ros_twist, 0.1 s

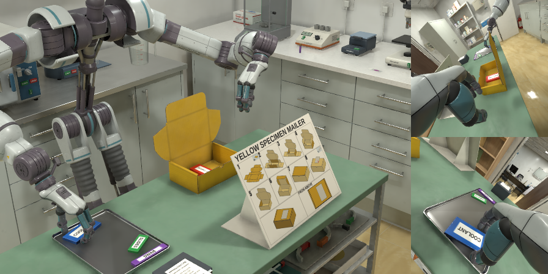R 640 -561 904, 0 0 -100, 97 25 0, 66, tips 21 14 153, 30 101 155, 6 101 155. L 652 246 1084, 3 -8 -100, -32 94 -9, 44, tips 21 -26 153, 30 -90 155, 6 -90 154. Base. Camera 1962 -1328 1905, -63 65 -42, 72 69 -2

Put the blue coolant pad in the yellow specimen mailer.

right_twist: {linear: {x: 0.000, y: 0.000, z: 0.000}, angular: {x: 0.00, y: 0.00, z: 0.00}}
right_gripper: {position: 0.065}
right_thumb: {thumb_x: -0.002, thumb_y: 0.022, thumb_z: 0.000}
right_index: {index_x: 0.000, index_y: -0.011, index_z: 0.000}
right_middle: {middle_x: 0.000, middle_y: -0.013, middle_z: -0.002}
left_twist: {linear: {x: 0.000, y: 0.000, z: 0.000}, angular: {x: 0.00, y: 0.00, z: 0.00}}
left_gripper: {position: 0.044}
left_thumb: {thumb_x: 0.000, thumb_y: 0.000, thumb_z: 0.000}
left_index: {index_x: 0.000, index_y: 0.000, index_z: 0.000}
left_middle: {middle_x: 0.000, middle_y: 0.000, middle_z: 0.000}
cmd_vel: {linear: {x: 0.000, y: 0.000}, angular: {z: 0.00}}
